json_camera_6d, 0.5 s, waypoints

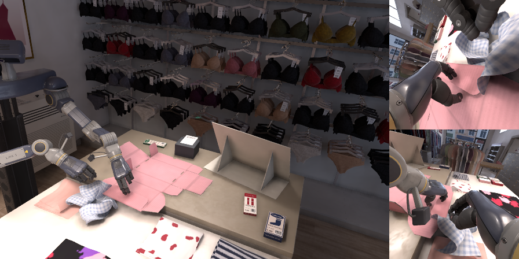R -454 210 1215, 39 67 63, 81 8 -58, 0, tips 16 45 120, 24 53 125, 5 43 119, -10 41 59, -22 41 54. L -322 272 1277, 26 86 43, -36 -33 87, 47, tips 15 -17 124, 23 -80 125, 6 -80 125, -10 -40 65, -21 -39 59. Base. Camera 820, 7 -91 -41
{"right": {"position": [-0.454, 0.210, 1.215], "rotation": [0.436, -0.738, 0.515, 0.813, 0.076, -0.578], "gripper": 0.000, "thumb": [0.016, 0.045, 0.120], "index": [0.024, 0.053, 0.125], "middle": [0.005, 0.043, 0.119], "ring": [-0.010, 0.041, 0.059], "little": [-0.022, 0.041, 0.054]}, "left": {"position": [-0.322, 0.272, 1.277], "rotation": [-0.895, 0.385, -0.226, -0.362, -0.329, 0.872], "gripper": 0.047, "thumb": [0.015, -0.017, 0.124], "index": [0.023, -0.080, 0.125], "middle": [0.006, -0.080, 0.125], "ring": [-0.010, -0.040, 0.065], "little": [-0.021, -0.039, 0.059]}, "base": [0.000, 0.000, 0.000]}

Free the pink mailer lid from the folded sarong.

{"right": {"position": [-0.494, 0.208, 1.267], "rotation": [0.364, -0.699, 0.616, 0.775, -0.140, -0.616], "gripper": 0.019, "thumb": [0.014, 0.031, 0.124], "index": [0.024, 0.063, 0.126], "middle": [0.006, 0.063, 0.125], "ring": [-0.010, 0.040, 0.066], "little": [-0.021, 0.040, 0.059]}, "left": {"position": [-0.316, 0.269, 1.278], "rotation": [-0.934, 0.349, 0.084, -0.089, -0.452, 0.887], "gripper": 0.047, "thumb": [0.014, -0.016, 0.124], "index": [0.025, -0.077, 0.125], "middle": [0.006, -0.078, 0.126], "ring": [-0.010, -0.040, 0.066], "little": [-0.021, -0.039, 0.060]}, "base": [0.000, 0.000, 0.000]}
